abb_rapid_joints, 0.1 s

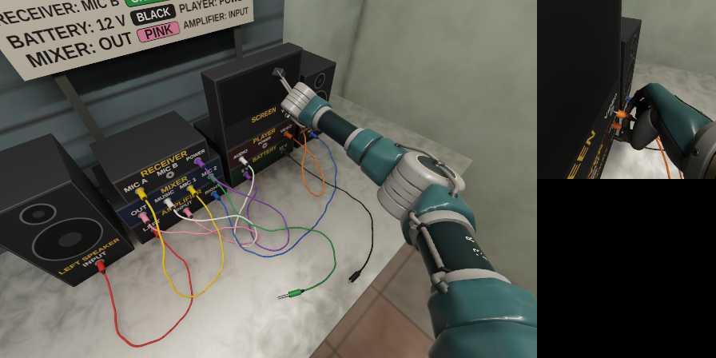R joints 73 20 -71 56 -150 63 -74, 811 -122 181, 42 32 -85, 61 -80 0, 2, tips 16 34 107, 18 57 109, 7 45 63, -10 43 56, -22 42 50. Torso joints 711. Base. Camera 133 -7 650, 67 -3 -74, -5 -100 0
MoveAbsJ [73.0,20.0,-71.3,55.6,-149.9,63.2,-74.4], vmax, fine, tool0;
g_MoveTo 2.0;
Set_thumb [16.2,33.9,106.6];
Set_index [18.3,56.8,108.9];
Set_middle [6.7,44.9,62.7];
Set_ring [-10.4,43.1,55.7];
Set_little [-21.9,42.3,50.4];
Set_torso [710.7];
Set_base [0.0,0.0,0.0];

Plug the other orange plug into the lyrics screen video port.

MoveAbsJ [72.6,21.6,-71.2,58.0,-149.9,64.0,-73.8], vmax, fine, tool0;
g_MoveTo 0.5;
Set_thumb [20.0,49.4,98.1];
Set_index [21.9,41.4,98.4];
Set_middle [6.7,45.0,62.7];
Set_ring [-10.5,42.6,55.9];
Set_little [-22.1,42.2,50.1];
Set_base [0.0,-0.1,0.0];
